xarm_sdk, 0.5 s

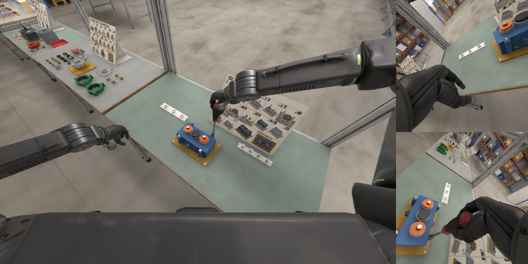R 506 -78 1145, 0 0 -100, 87 49 0, 23, tips 13 21 104, 19 56 105, 5 58 105, -8 33 53, -18 33 48. L 421 324 1042, 0 0 -100, -99 17 0, 10, tips 13 -24 105, 13 -56 106, 5 -37 62, -9 -34 55, -18 -33 50. Base. Head 0 56. Camera 125 1 1550, 56 0 -83, 0 -100 0
right.set_servo_cartesian([505.9, -77.6, 1145.0, -179.8, 0.2, 119.6])
right.set_gripper_position(248)
right.move_thumb(13.0, 21.1, 103.9)
right.move_index(19.5, 56.5, 104.7)
right.move_middle(4.8, 58.0, 104.5)
right.move_ring(-8.0, 33.5, 53.3)
right.move_little(-17.8, 32.6, 48.1)
left.set_servo_cartesian([421.3, 323.6, 1042.2, 179.9, 0.0, -99.7])
left.set_gripper_position(104)
left.move_thumb(13.0, -23.7, 105.0)
left.move_index(12.7, -55.7, 105.7)
left.move_middle(5.4, -36.7, 62.3)
left.move_ring(-8.5, -33.9, 55.3)
left.move_little(-18.1, -33.2, 49.7)
base.move(0.0, 0.0, 0.0)
head.move(0.0, 55.9)

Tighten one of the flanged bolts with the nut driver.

right.set_servo_cartesian([505.1, -76.8, 1145.6, -179.9, 0.2, 93.7])
right.set_gripper_position(80)
right.move_thumb(16.6, 50.9, 92.3)
right.move_index(17.7, 42.3, 100.6)
right.move_middle(4.9, 42.2, 98.8)
right.move_ring(-7.9, 33.5, 50.0)
right.move_little(-17.2, 33.0, 44.8)
left.set_servo_cartesian([421.1, 323.7, 1042.3, 179.9, 0.0, -99.7])
left.set_gripper_position(102)
left.move_thumb(12.8, -23.2, 105.0)
left.move_index(12.6, -55.4, 105.7)
left.move_middle(5.3, -36.0, 61.7)
left.move_ring(-8.6, -33.9, 55.0)
left.move_little(-18.1, -33.3, 49.7)
base.move(0.0, -0.1, 0.0)
head.move(-0.1, 55.9)
